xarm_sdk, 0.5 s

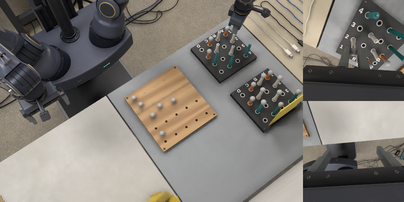R 385 -224 1060, 0 0 -100, 0 -100 0, 110. L 426 559 910, 0 -1 -100, 43 -90 0, 18. Base. Camera 939 -141 2063, -36 19 -92, 56 83 -5
right.set_servo_cartesian([384.6, -224.3, 1059.7, 180.0, 0.1, 0.0])
right.set_gripper_position(850)
left.set_servo_cartesian([426.2, 559.4, 910.4, 179.8, 0.2, 25.5])
left.set_gripper_position(138)
base.move(0.0, 0.0, 0.0)

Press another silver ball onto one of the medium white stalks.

right.set_servo_cartesian([384.6, -224.1, 1059.7, 180.0, 0.1, 0.0])
left.set_servo_cartesian([426.0, 559.2, 893.5, 179.8, 0.2, 25.5])
left.set_gripper_position(0)
